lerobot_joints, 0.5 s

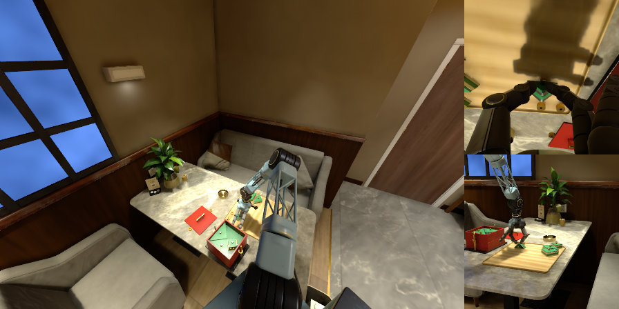R joints 57 74 25 92 -57 24 -112, 602 -400 65, 7 3 -100, -44 90 0, 18, tips 0 -22 175, 30 122 159, 0 19 177, -30 123 158. Torso joints 751. Base. Camera 11 149 1172, 67 -50 -55, -60 -80 0
{"j1.pos": 57.0, "j2.pos": 74.4, "j3.pos": 25.2, "j4.pos": 92.2, "j5.pos": -56.8, "j6.pos": 23.8, "j7.pos": -112.2, "grip.pos": 12, "thumb_x.pos": 0.0, "thumb_y.pos": -22.2, "thumb_z.pos": 175.2, "index_x.pos": 30.3, "index_y.pos": 122.0, "index_z.pos": 159.4, "middle_x.pos": 0.0, "middle_y.pos": 18.8, "middle_z.pos": 177.3, "ring_x.pos": -30.3, "ring_y.pos": 123.1, "ring_z.pos": 158.1, "t1.pos": 750.7, "forward.pos": 0.0, "left.pos": 0.0, "turn_left.pos": 0.0}

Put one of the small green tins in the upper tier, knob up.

{"j1.pos": 56.7, "j2.pos": 77.1, "j3.pos": 24.3, "j4.pos": 91.0, "j5.pos": -57.5, "j6.pos": 21.1, "j7.pos": -112.0, "grip.pos": 14, "thumb_x.pos": 0.0, "thumb_y.pos": -23.5, "thumb_z.pos": 175.3, "index_x.pos": 30.3, "index_y.pos": 125.0, "index_z.pos": 156.6, "middle_x.pos": 0.0, "middle_y.pos": 21.4, "middle_z.pos": 177.9, "ring_x.pos": -30.3, "ring_y.pos": 124.3, "ring_z.pos": 156.7, "t1.pos": 750.8, "forward.pos": 0.0, "left.pos": 0.0, "turn_left.pos": 0.0}
